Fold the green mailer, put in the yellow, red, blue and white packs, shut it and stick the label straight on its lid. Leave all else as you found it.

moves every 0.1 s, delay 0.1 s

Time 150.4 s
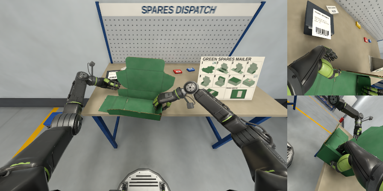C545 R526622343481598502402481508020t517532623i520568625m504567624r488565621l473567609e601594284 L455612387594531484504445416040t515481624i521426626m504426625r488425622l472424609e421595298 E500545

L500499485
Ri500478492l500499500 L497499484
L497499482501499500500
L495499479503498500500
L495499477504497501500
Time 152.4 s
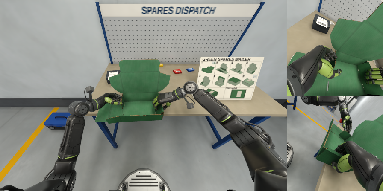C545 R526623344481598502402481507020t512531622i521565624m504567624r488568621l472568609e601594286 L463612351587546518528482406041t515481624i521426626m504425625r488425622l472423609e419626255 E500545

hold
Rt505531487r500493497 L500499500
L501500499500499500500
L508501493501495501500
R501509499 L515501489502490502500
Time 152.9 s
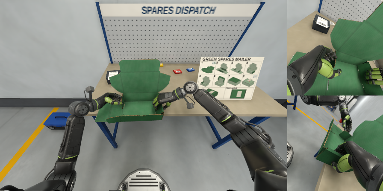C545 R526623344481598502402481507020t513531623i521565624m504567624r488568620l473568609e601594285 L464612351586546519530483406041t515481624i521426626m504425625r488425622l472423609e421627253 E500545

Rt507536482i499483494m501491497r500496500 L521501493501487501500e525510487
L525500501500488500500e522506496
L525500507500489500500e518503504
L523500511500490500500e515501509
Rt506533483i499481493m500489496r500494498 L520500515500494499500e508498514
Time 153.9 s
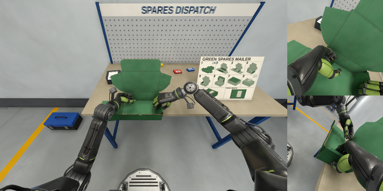C545 R526623344480598502402480507020t514533622i520567624m504568624r488569621l472568609e601594285 L480612356578547541554484417040t515481624i521426626m504426625r488425622l472423609e430629255 E500545

L475499481500508500500
Rt505532484i500479492r500495499 L473499487500512500500
L471499494499513499500m499499500
L472499498498512498500
L482498500
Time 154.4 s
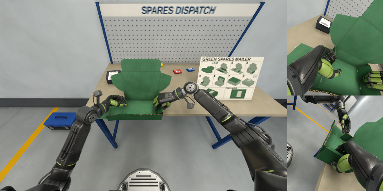C545 R526623344481598502402480507020t514533622i520567624m504568624r488568621l472568609e601594285 L466612348584547526538483409040t515481624i521426626m504426625r488425622l472423609e409623251 E500545

hold
hold
hold
Rt504532485i500480493 L500500500500501500500
L498497499
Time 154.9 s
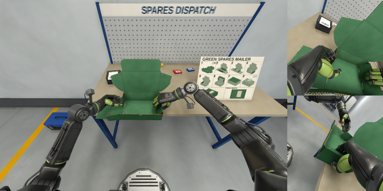C545 R526623344481598502402480507020t514533622i520567624m504568624r488568621l472568609e601594285 L463612348586546523535482408040t515481624i521426626m504425625r488425622l472423609e408622251 E500545

L487485495501501501500
L478474491503501502500
L482478490507505505500
L492489492511508507500
L497495493513509508500
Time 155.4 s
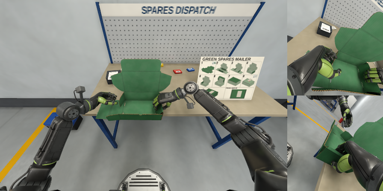C545 R526623344481598502402481507020t514533622i521566624m504568624r488568621l472568609e601594285 L457604345585549522531489406040t515481624i521426626m504425625r488425622l472423609e401618250 E500545

L497496492513510509500
L497495492513510509500
L497495492514509509500
Rt503532485r501494499 L497495491514510509500
L497496491513510509500
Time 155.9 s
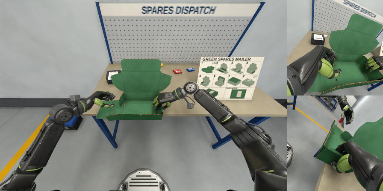C545 R526623344481598502402480507020t514533622i521566624m504568624r488568621l472568609e601594285 L455602341579558521511520403040t515481624i521426626m504425625r488425622l472423609e392612243 E500545

L497496492513509509500
L498496492513509509500
L499498491513510509500
L501501489513510508500
L501502489513510508500
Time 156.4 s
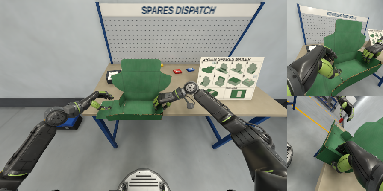C545 R526623344481598502402481507020t514533622i521566624m504568624r488568621l472568609e601594285 L453601336572566522488543411040t515481624i521426626m504425625r488425622l472423609e386607239 E500545

L502502489513510509500
L502502489514509509500
L502502489514509509500
Rt502531485l501500500 L502502489513510509500
L501502489513510509500
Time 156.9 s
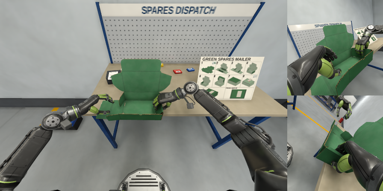C545 R526623344481598503402481507020t514533622i521566624m504568624r488568621l473568609e601594285 L454602330565571527464560428040t515481624i521426626m504425625r488425622l472423609e386606235 E500545

L501502489513510509500
Rl499499500 L502502489513510510500
L502502489513510509500
L502506490512509508500
L501521495509506506500
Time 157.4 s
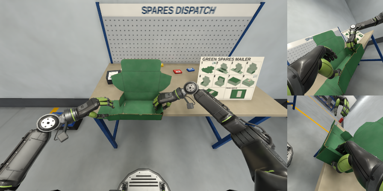C545 R526623344481598502402480507020t513533622i521566624m504568624r488568621l473568610e601594285 L454603325559574533444567451040t515481624i521426626m504425625r488425622l472423609e387608233 E500545

Rl501501500 L500533503504503503500
L501524514501504502500
L501506523499506503500
Rt502531486l499498499 L502498526498508504500
L504497524497510505500
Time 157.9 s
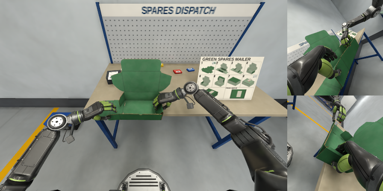C545 R526623344481598503402481507020t513533622i521566624m504568624r488568621l473568610e601594285 L455613330557576532434565463041t516481624i521426626m504425625r488425622l472423609e391611242 E500545

L508497522497512507500
Rr500494498l501500500 L511497520497513507500t499499500
L515497517498514506500
L518497514499514506500t499498500
L520498512500515504500
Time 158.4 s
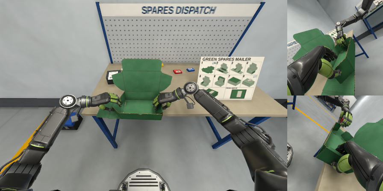C545 R526623344481598502402481508019t513533622i521566624m504568624r488567621l473567609e601594285 L459613340554583516421556476041t516482624i521426626m504425625r488425622l472423609e393608261 E500545

Rt501531486l499499500 L520498509500514501500t498498500
L513498504500509500500t498498500
hold
L501499499t499497500
Rl500501500
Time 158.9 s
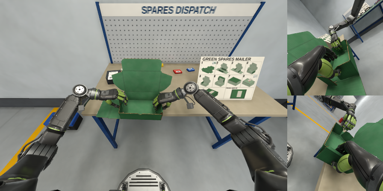C545 R526623344481598502402481508019t513533622i521566624m504568624r488567620l473567609e601594285 L467612343553585505416553492041t514481624i521426626m504425625r488425622l472423609e400606274 E500545

L502499500500501500500
L509500503500507500500
L518500504500514500500t500498500
Rt500531486l500499500 L524500498500518500500
L526500490500518500500
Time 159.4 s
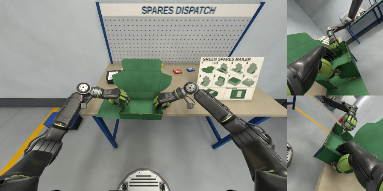C545 R526623344481598502402481508019t513533622i521566624m504567624r488567620l473568609e601594285 L472612344553585497415553504040t514480625i521426626m504425625r488425622l472423609e407604283 E500545

L524501483500512500500t500499500
L521501480500507500500
L512500486t501499500
L502499497500500500500
L489498510500496500500
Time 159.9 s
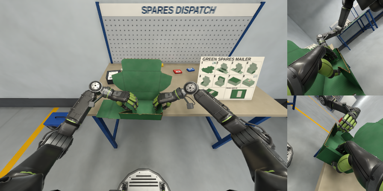C545 R526623344481598502402480508019t513533622i521566624m504568624r488568620l473567609e601594285 L482613336552585489417553518040t514480625i521426626m504425625r488425622l472423609e410606284 E500545

L479498520500493500500t501500499
L475498518500489500500
L475498511500485500500
L472499504500484500500t500501500
L470497500500485500500t500507501i500494500m500494500r500494500l500495500
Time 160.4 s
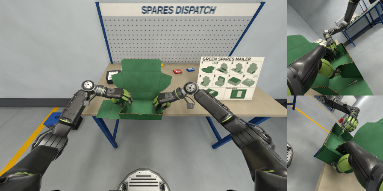C545 R526623344481598502402480508019t513533622i521566624m504568624r488568620l473567609e601594285 L472612344553585497415553504039t515480624i521426626m504425625r488425622l472423609e405605282 E500545

L478485499500489501500t500513501i500488500m500488500r500488500l500488500
L488473500499492502500
L496477501497490503500
L500489502495486504500e488492494
L502496502495484505500
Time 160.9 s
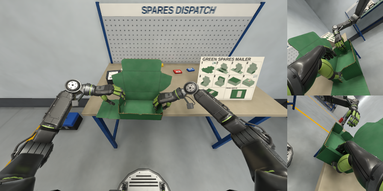C545 R526623344481598502402480508019t513533622i521566624m504568624r488568620l473567609e601594285 L462604345549587507415549481064t515492625i521414626m504414625r488414622l472411609e395601274 E500545

Rt500530486r501494498 L502496502496484505500
L502495502495484505500
L502495503495484505500
L502495503495484505500
L503495502495484505500
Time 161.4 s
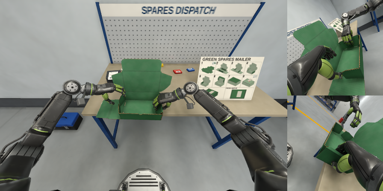C545 R526623344481598502402481508019t513533622i521566624m504567624r488567620l473567609e601595285 L463603347538592512420539454064t515493625i521414626m504414625r488413622l472411609e391599273 E500545

L502495503496484505500
L502496503496484506500
L501498502495484506500
L501500503495484505500
L501501503495484505500
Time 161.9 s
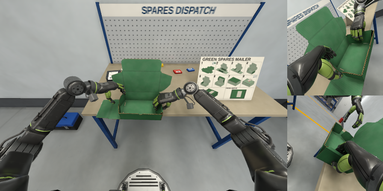C545 R526623344481598502402481508019t513533622i521566624m504567624r488567620l473567609e601595285 L463601348524596513435526429064t515493625i521414626m504413625r488413622l472411609e391596276 E500545

L500501503495484505500
L500501503495484505500
L500501503495484506500
Rt500529487r501495499 L501501503496484506500
L500501504496484505500
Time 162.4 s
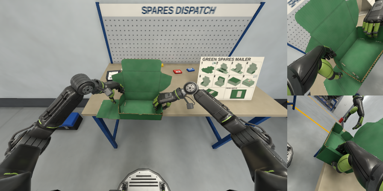C545 R526623344481598502402481508019t513533622i521566624m504567624r488567620l473567609e601595285 L462603350509599508461511409064t515493625i521414626m504413625r488413622l472411609e397595284 E500545

L500501504495484505500
L500501503495485505500
L500500501497491504500
L500499500
hold
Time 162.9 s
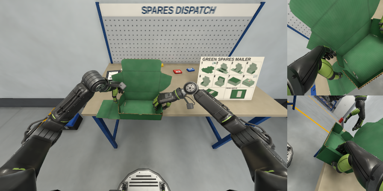C545 R526623344481598502402480508019t513533622i521566624m504567624r489568620l473567609e601595285 L462603352500600502482503402064t515493625i521414626m504413625r488413622l472411609e402594289 E500545

hold
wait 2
L500500500
L499501500
hold
hold
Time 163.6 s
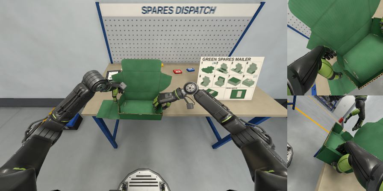C545 R526623344481598502402480508019t513533622i521566624m504567624r489568620l473567609e601595285 L462604352500600502482502402064t515493625i521414626m504413625r488413622l472411609e403594289 E500545

hold
R499506499499499494500t498522492i500484495m500492497 L501501500t500496500i500504500m500505500r500504500l500506500
R498504499498499489500t497515496i500488497m500494498r500497499 L501504500500499500500
R498503500498499487500t497510498i500492498m500496499l500501500 L501505499500498500500m500505500r500505500l500505500
R498502500499499488500t498507498i500495499m500498500r500499500 L501505499500498500500t500497500i500504500m500504500r500504500
R499501500500499496500t499504499i500499500m500499500l500501500 L502505499500498500500t500497500
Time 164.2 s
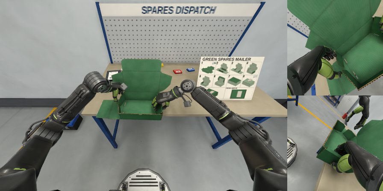C545 R525623344494600500400494507021t513530623i521565624m504566623r489566620l473567609e599591290 L462605352500600502484502401056t515490625i521418626m504418625r488418622l472417609e403595289 E500545

R500501499500500504500t500501498i500502500m500502500r500502501 L502504499t500497500
R500500499500500507500t500500498i500504500m500504500r500504500l500503500 L502502499t500496500i500502500m500502500
R499498499500499508500t500498499i500506501m500506501r500506500l500505500 Lt501485498i500508499m500504499
R498496499501499509500t501488501i500513501m500513501r500513501l500512500 Lt500499500i500500499m501500500
R499495498501500509500t502487502i500513501m500513502r499510501l500509500 Li500498500m500498500
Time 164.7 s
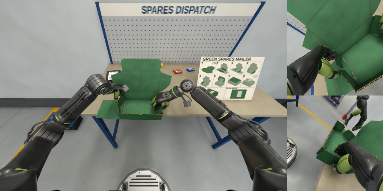C545 R524622344485599501401485506031t513526623i521571625m504572624r489571620l473571609e599594286 L463607352500600502486502401041t516480624i521425625m504423625r488420622l472418609e403596288 E500545

R499495498500500509500t502479501i499521500m501521501r499514501l500512501 L499501498
R499494499500500509500t501488501i499518499m501512501r499508500 L500503499m500499500
R499495499501500509500t500494500i500509499m500505500 L500503499
R500495499501500508500i500496500m500496500r500502500l500504499 L500503499
R501495499500500508500t500501500i500491501m500495500 L500502499
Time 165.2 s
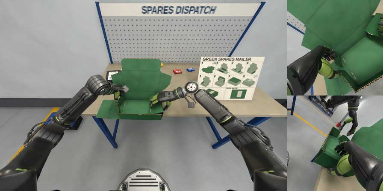C545 R523620344470595502405470506072t515506624i521595625m504591626r488586621l473585610e601596283 L463608352500600502486502401050t515485625i521421626m504421625r488420622l472418609e403596287 E500545

R500495499500500508500m500495500 Lt500496500i500505500m500505500r500505500l500505500
R500497499501500505500 L500501499t501488498i500506499m500503499
Rr500499500 L500502499501501500500t500496500i500504500m500504500
L500502499t501485497i500508499m500504500
L500502498501501499500t499499501i500503501r500505500l500505500
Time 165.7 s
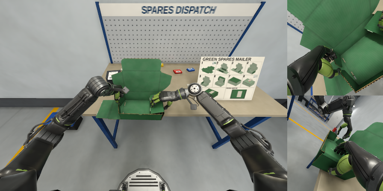C545 R523618344460592503408460506064t515507624i521586626m504586626r488587622l473589609e601598281 L463610352500600503485503401037t516477624i521426625m504424625r488425622l472422609e403597287 E500545

L500502499i500503500m500504500
Rm500498499 L499502499500502500500t500497500i500503500
L500503499t500502500i500501500m500502500
L500502499501501500500
Rm500499500 L500501499
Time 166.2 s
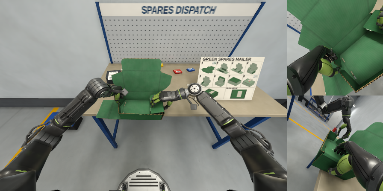C545 R523618344460592503408460506063t515507624i521586626m504585625r488586622l473589609e601598281 L463612352501600504483504402028t515474624i521431625m504429625r488429622l472427609e402598285 E500545

Li500499500
Lm500500501
hold
Rm500500501 Lt500509501i500494500m500493501r500494500l500494500
L500498498499498500500t500518500i500487500m499484500r500487500l501491500
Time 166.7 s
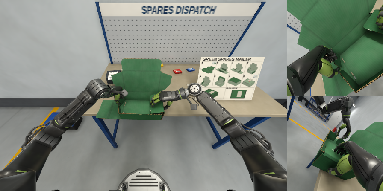C545 R523618344460592503408460506063t515507624i521586626m504585625r488586622l473589609e601598281 L463612352501600504482504402030t515475624i521430625m504430625r488429622l472427609e402598285 E500545

L500496498499497500500t500520500m499481500
L501494499499496500500t500509500m500484500l501495500
L501494500499496500500t500499500i499500500m500492500r500500499l499497500
L501497500t500495500i500502500m500503500
Rm500500499 L500501499m500507500
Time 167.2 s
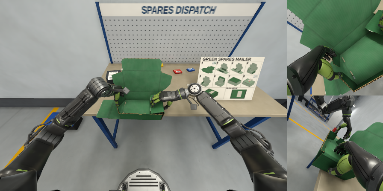C545 R523618344460592503408460506064t515507624i521586626m504586626r488586622l473589609e601598281 L463610351500600503488503401061t515491625i521418625m504411625r488418622l473417609e404597287 E500545

L500503498t500498500m500508500
L499503499t500495500i500505500r500505500l500505500
L499502499501501500500m500510500
L500502499t500496500i500505500m500505500l500505500
L500502499500501500500t500496500i500505500m500505500r500504500l500505500
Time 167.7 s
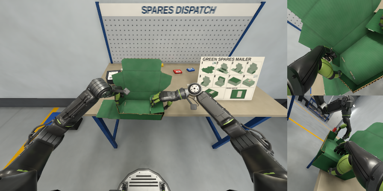C545 R523618344460592503408460506064t515507624i521586626m504586625r488586622l473589609e601598281 L463612351500600503488503401049t515485624i521423626m504420625r488422621l472420609e403598286 E500545

Ri501500500 L500503499500501500500t500496500m500503500
L500503498501501500500t500496500i500502500
L500502498501502500500t500495499i500503499
Lt501484497i500508498m500505499
Ri500499499 Lt500499500i500499500m501500500
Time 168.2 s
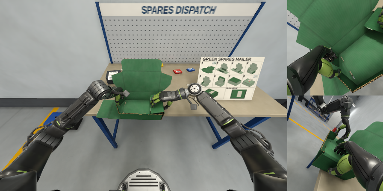C545 R523618344460592503408460506064t515507624i521586626m504586625r488586622l473589609e601598281 L463613351500600504485504401037t515480624i521428625m504427625r488427621l472425609e402599285 E500545

Li500497501m500499500
Lr499500501
Rt500505500i500494501m500495501r500495500l500494500
R498501500500500497500
R497503500499500494500i500499500m500501500r500495500l500495500 Lt500501500
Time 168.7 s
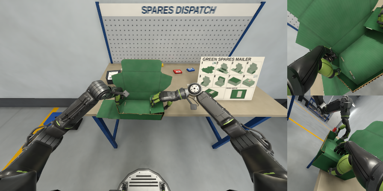C545 R523618344460592503408460506062t515508624i521585625m504585625r488585622l473587609e601598281 L463613351500600504485504401036t515478624i521427626m504427625r487428621l472425609e402599285 E500545

R498503500499500493500t501507500i499497500m500499500r500496500l499497500
R499503500500500493500 Lr500499501
R499503499500500492500t500507500i499495500m500497500r500497500l500497500
R500503499500500492500i500495500m500496500r500497500l500497500 Lr500498501
R501504499500500493500t500505499i500495499m500496499r500496500l500497500
